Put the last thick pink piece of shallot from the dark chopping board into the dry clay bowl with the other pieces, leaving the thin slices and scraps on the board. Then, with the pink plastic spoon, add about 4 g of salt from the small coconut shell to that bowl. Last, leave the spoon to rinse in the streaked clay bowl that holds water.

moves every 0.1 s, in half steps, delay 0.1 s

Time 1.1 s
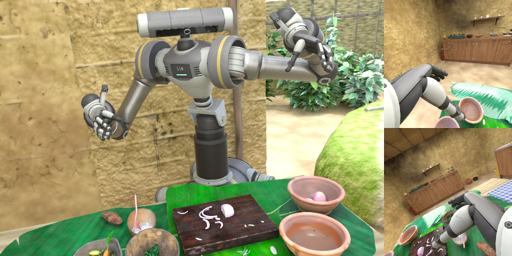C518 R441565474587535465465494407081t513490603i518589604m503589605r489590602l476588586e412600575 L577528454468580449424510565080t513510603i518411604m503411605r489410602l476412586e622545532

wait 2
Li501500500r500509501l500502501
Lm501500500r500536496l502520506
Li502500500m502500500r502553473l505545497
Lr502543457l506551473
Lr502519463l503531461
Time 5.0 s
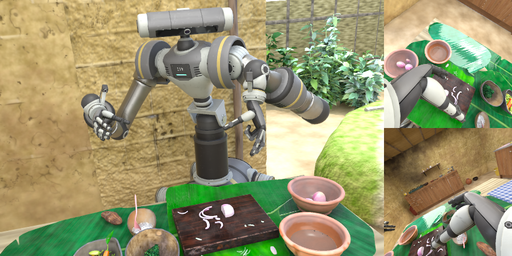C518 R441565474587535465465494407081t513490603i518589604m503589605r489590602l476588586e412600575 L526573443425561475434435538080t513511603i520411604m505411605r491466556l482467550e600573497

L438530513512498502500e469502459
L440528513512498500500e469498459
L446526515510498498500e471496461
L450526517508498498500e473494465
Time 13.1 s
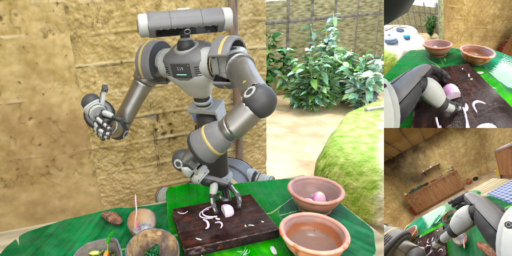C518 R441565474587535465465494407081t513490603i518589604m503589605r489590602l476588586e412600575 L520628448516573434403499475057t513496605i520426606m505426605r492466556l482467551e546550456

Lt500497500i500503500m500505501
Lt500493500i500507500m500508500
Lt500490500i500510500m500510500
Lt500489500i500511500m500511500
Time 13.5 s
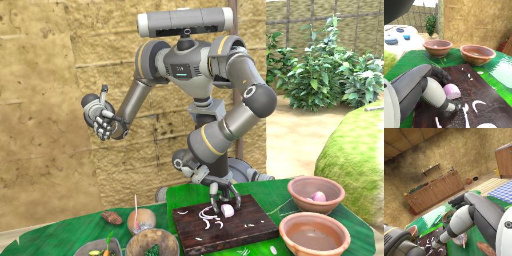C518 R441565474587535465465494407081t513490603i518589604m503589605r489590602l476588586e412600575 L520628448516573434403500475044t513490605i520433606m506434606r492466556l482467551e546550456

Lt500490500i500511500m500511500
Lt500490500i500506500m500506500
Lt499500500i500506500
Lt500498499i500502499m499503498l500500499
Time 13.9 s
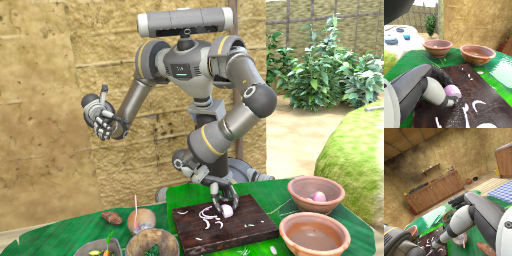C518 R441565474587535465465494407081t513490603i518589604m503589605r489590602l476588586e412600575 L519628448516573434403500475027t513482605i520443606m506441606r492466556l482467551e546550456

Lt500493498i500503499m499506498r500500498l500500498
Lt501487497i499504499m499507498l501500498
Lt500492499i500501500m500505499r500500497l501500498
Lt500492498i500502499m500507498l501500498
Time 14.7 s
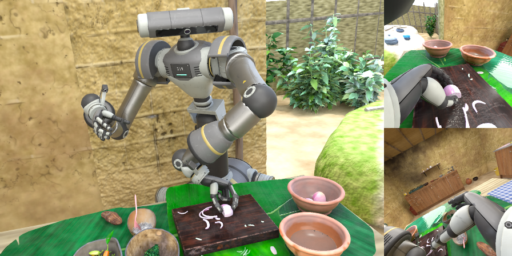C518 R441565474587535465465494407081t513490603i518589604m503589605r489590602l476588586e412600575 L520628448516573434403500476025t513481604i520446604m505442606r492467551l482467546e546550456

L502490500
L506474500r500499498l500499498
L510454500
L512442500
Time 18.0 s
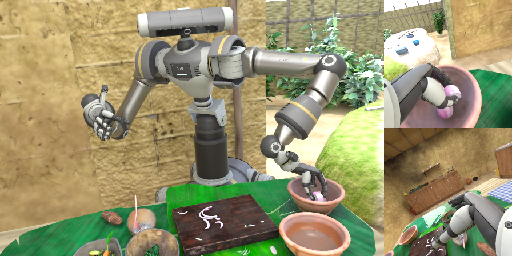C518 R441565474587535465465494407081t513490603i518589604m503589605r489590602l476588586e412600575 L589626452518587453406500465024t513481604i519446605m505442606r492464547l482465543e608537490

L500502500
hold
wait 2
Lt499496499i500501500m500503499
Lt500499500i500501500m500501500
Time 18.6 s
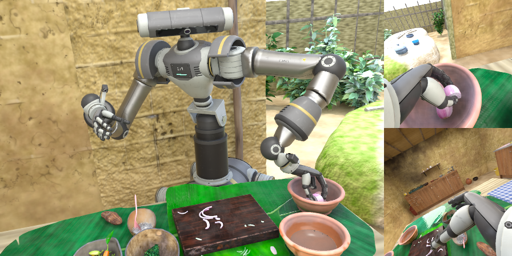C518 R441565474587535465465494407081t513490603i518589604m503589605r489590602l476588586e412600575 L589627452517587453406500465024t513481604i519446605m505442606r492464547l482465543e608537490

Lt500501500i500499500m500499500
hold
Lt500501500i500498500m500499500
Lt500502500i500497500m500498500
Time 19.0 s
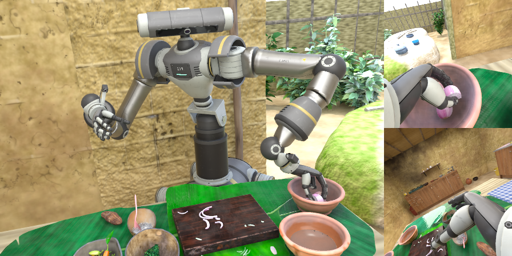C518 R441565474587535465465495407081t513490603i518589604m503589605r489590602l476588586e412600575 L589627452517587453407500465027t513483604i519445605m505441606r492464547l482465543e608537490

Lt500505500i500493500m500494500r500501501l500500501
Lt500507500i500490500m500492499r500501504
Lt500505500i500491500r500501503l500502504
Lt500502500m500497500r500501505l500501503
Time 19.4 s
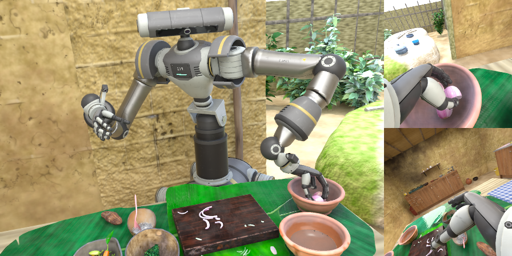C518 R441565474587535465465495407081t513490603i518589604m503589605r489590602l476588586e412600575 L589627452517587453407500465040t513488604i519436605m505434605r492465550l482465544e608537490

Ll501501504
Li501499500r500501504l501501503
Lr500500502
Lr500500502
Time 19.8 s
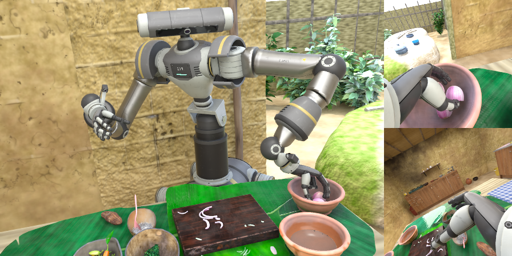C518 R441565474587535465465494407081t513490603i518589604m503589605r489590602l476588586e412600575 L589627452517587453407500465044t513489604i520433605m505432605r492466555l482467549e608537490

Ll500500501
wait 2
L500496500
L498490502
L498474506
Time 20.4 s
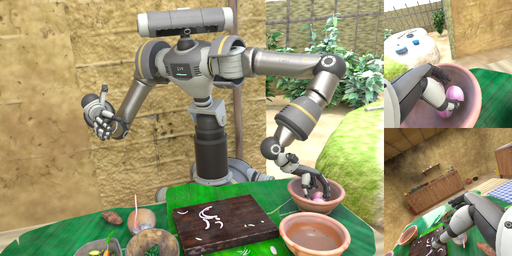C518 R441565474587535465465495407081t513490603i518589604m503589605r489590602l476588586e412600575 L589626452518587453407500464044t513489604i520433605m505432605r492466556l482467550e609536491

L496454510500500502500
Re500502500 L496436514502500506500e529478549
L494426516506500512500
L482430518510500518500
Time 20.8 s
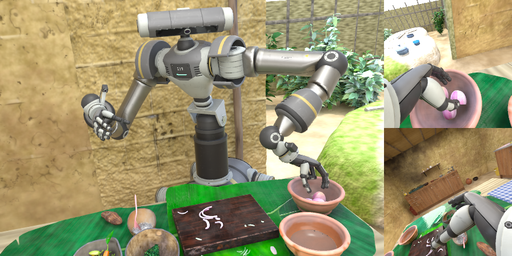C518 R441565474587534465465494407081t513490603i518589604m503589605r489590602l476588586e412600575 L588615455514588454407497464044t513489604i520433605m505432605r492466556l482467550e615532501

L466440513510502524500
L444462507511502528500
L426484503513502530500
L416496498513502532500
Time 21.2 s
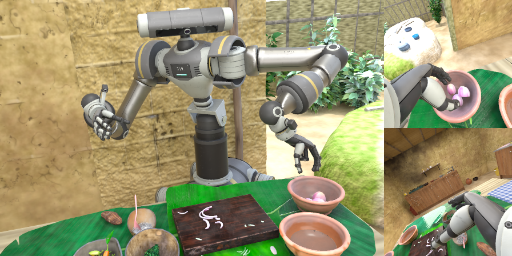C518 R441565474587534465465494407081t513490603i518589604m503589605r489590602l476588586e412600575 L578604457497592462408482464044t513489604i520433605m505432605r492466556l482467550e617531505

L414498498513500532500
L414496500513500532500
L414498500515502532500
L414498498515502532500
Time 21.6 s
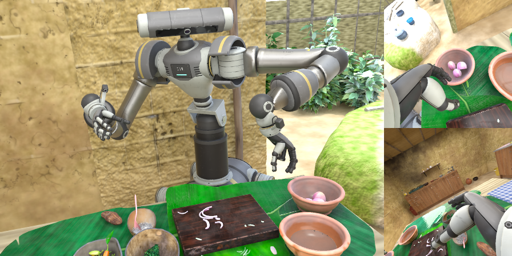C518 R441565474587535465465494407081t513490603i518589604m503589605r489590602l476588586e412600575 L558603458474592471415464462044t513489604i520433605m505432605r492466556l482467550e613532497

L414498498513502532500
L412498498513502534500
L412498500513502534500
L414500500513500532500
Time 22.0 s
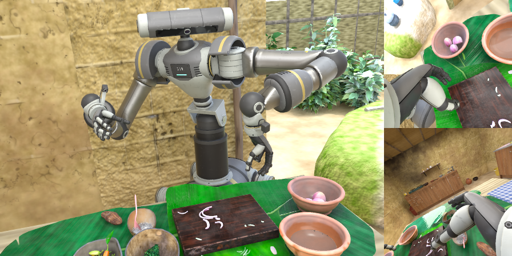C518 R441565474587535465465494407081t513490603i518589604m503589605r489590602l476588586e412600575 L538603458451585481425448459044t513489604i520433605m505432605r492466556l482467550e607533488

L414500500513500532500
L414500498513502532500
L414500498513502532500
L414500500515502532500e467500463
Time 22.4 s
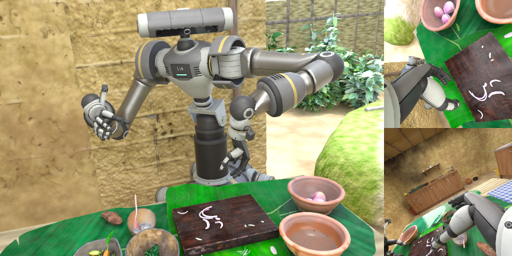C518 R441565474587535465465494407081t513490603i518589604m503589605r489590602l476588586e412600575 L518602458431572490439436453044t513489604i520433605m505432605r492466556l482467550e601535480

L414500500513502532500
L412502498511502532500
L414508502511502528500
L416514500510500524500
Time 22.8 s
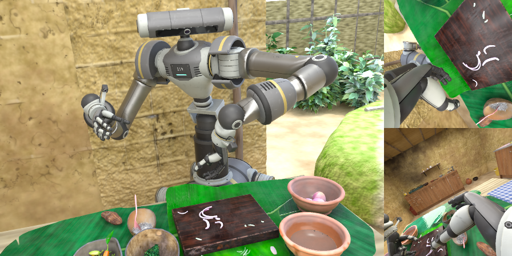C518 R441565474587535465465494407081t513490603i518589604m503589605r489590602l476588586e412600575 L498602458416554498455428447044t513489604i520433605m505432605r492466556l482467550e591537472

L418520501510500520500
L418522501508500518500
L420522501506500518500e441522469
L424520503506500516500
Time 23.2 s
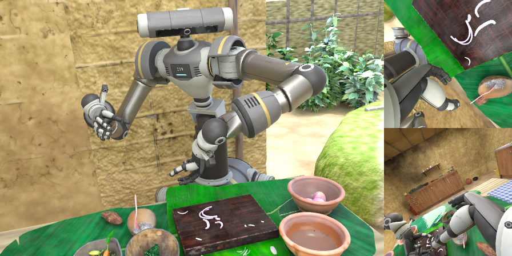C518 R441565474587535465465495407081t513490603i518589604m503589605r489590602l476588586e412600575 L479606458409541501466426442044t513489604i520433605m505432605r492466556l482467550e578542464

L434518501506502514500
L458514501504502510500
L480506500
hold
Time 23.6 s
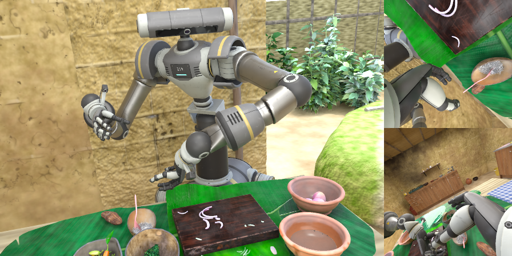C518 R441566474587535465465495407081t513490603i518589604m503589605r489590602l476588586e412600575 L467609458405532503472425440044t513489604i520433605m505432605r492466556l482467550e571546461

hold
hold
hold
hold
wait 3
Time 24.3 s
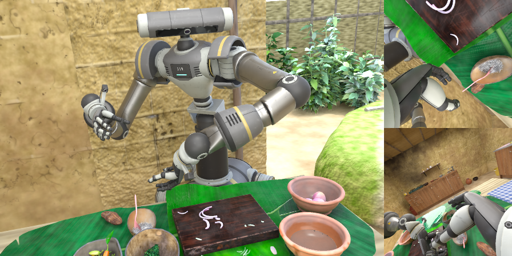C518 R441565474587535465465494407081t513490603i518589604m503589605r489590602l476588586e412600575 L467609458405532503472425440044t513489604i520433605m505432605r492466556l482467550e571546461

hold
L496502500t500498500i500502500m500502500
L492508500t500494500i500505500m500506500
L484516502t500491500i500509500m500509500
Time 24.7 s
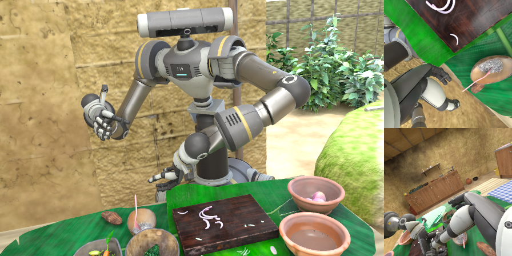C518 R441565474587535465465494407081t513490603i518589604m503589605r489590602l476588586e412600575 L466609458405532503473425440042t513488604i520434605m505434605r492466556l482467550e570546461

L476522502t500495500i500505500m500505500
L472528501502498500500t500496500i500504500m500505500
L470528501t500497500i500503500
L472526501t500499500i500501501m500501500
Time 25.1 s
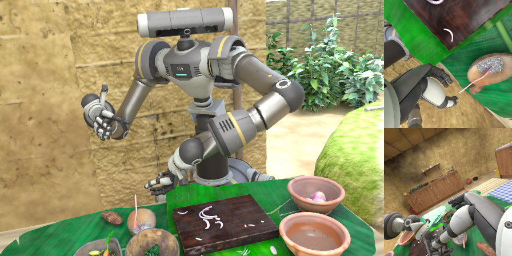C518 R441565474587535465465495407081t513490603i518589604m503589605r489590602l476588586e412600575 L461615458405532503473426439027t513481604i520441605m505441605r492466556l482467550e563550459

L474524502t500496499i499502500m500503499r500500499
L482518502t500499500i500501500m500501500r499500500
L490510500t500499500i500502500m500501500
L496504500t500495499i500503499m500502499r500500499l500500499
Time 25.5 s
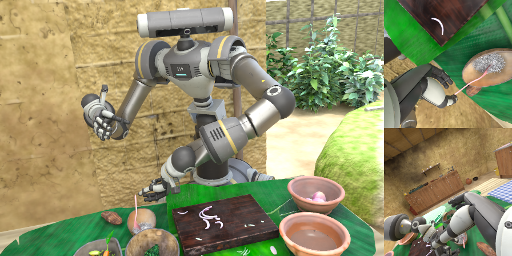C518 R441565474587535465465495407081t513490603i518589604m503589605r489590602l476588586e412600575 L456619459405532503473426439023t513479604i520443605m505444605r492466555l482467550e559553459

Lt500500501i500501500m500500499r501500500l500500501
Li500499500m500499500l500500501
Lt500502501r500500501
hold
hold
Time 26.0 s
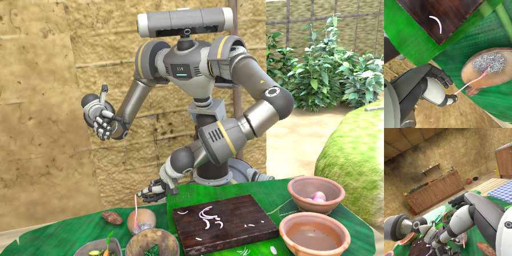C518 R441565474587535465465495407081t513490603i518589604m503589605r489590602l476588586e412600575 L456619459405532502473426439022t513478605i520443605m505443605r492466556l482467551e559553459

hold
hold
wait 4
L496502500
L490504502
